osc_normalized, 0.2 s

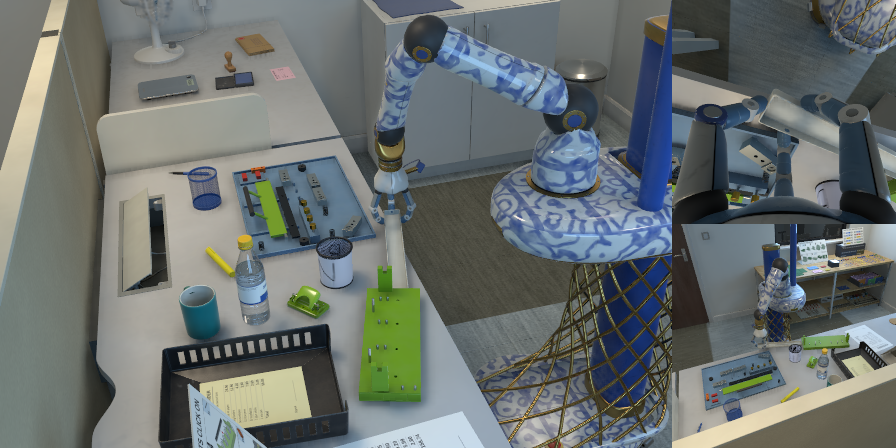R 376 -286 34, -2 -5 -100, 22 97 -5, 44, tips 0 -29 146, 26 15 146, -27 15 146. Base. Camera 826 1358 1106, -15 -83 -54, -97 22 -6

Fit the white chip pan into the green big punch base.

[0.018, -0.005, 0.109, -0.074, 0.028, 0.009, 0.58, 0.000, 0.000, 0.000, 0.000, 0.000, 0.000, 0.000, 0.000, 0.000, 0.000, 0.000, 0.000]
